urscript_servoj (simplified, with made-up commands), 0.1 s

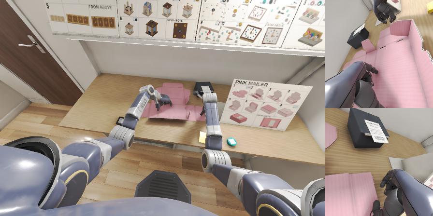R joints -6 32 6 64 -23 -75 45, 591 -232 803, -11 9 -99, 74 -66 -14, 21, tips 17 22 107, 17 72 107, 6 44 74, -10 40 66, -21 39 60. L joints -1 41 -11 46 38 -64 -60, 609 58 794, 2 -1 -100, -51 86 -1, 67, tips 15 11 122, 16 -100 125, 6 -44 74, -10 -40 66, -21 -40 59. Torso joints 620. Base. Camera 105 10 1472, 59 8 -81, 14 -99 0
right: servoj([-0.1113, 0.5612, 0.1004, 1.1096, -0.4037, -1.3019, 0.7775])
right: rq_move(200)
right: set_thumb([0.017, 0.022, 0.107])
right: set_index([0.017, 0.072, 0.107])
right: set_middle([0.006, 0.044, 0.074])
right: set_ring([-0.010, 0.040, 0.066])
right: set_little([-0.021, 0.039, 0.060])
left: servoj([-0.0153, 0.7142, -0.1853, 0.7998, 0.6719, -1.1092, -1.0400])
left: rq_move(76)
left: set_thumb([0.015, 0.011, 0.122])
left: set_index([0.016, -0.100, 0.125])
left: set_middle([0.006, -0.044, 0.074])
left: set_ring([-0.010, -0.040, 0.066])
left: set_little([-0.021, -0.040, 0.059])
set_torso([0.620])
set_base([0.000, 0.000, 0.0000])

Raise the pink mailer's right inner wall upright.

right: servoj([-0.1076, 0.5612, 0.1006, 1.0821, -0.4055, -1.2761, 0.7849])
right: rq_move(201)
right: set_index([0.016, 0.072, 0.107])
right: set_middle([0.006, 0.044, 0.075])
left: servoj([-0.0181, 0.7140, -0.1858, 0.7744, 0.6718, -1.1011, -1.0484])
left: rq_move(115)
left: set_thumb([0.014, 0.008, 0.123])
left: set_index([0.016, -0.091, 0.127])
left: set_little([-0.021, -0.039, 0.059])
